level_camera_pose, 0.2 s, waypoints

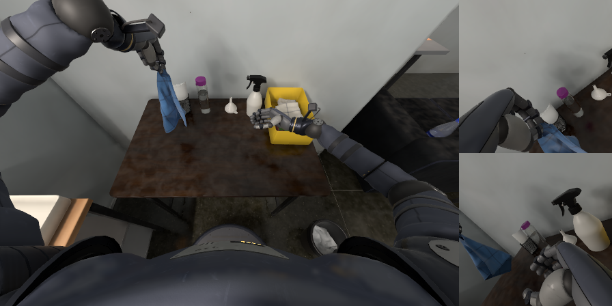R 103 451 436, -95 21 -22, -23 0 97, 32, tips 15 24 124, 21 71 126, 4 70 125, -13 71 122, -27 73 109. L -211 255 470, 2 97 23, -6 23 -97, 0, tips 15 -42 122, 20 -56 125, 4 -55 124, -13 -52 121, -27 -54 109. Base. Head 0 57. Camera 1301, 0 84 54, 100 0 0
R526613359405521478477500597032t500500500i500500500m500500500r500500500l500500500 L447564368502597523494523403000t500500500i500500500m500500500r500500500l500500500 B500500500 E500500

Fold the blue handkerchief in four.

Ri500500499 L455560365502597524491524403000t501492497i500507498m500501499r500499500l500499500
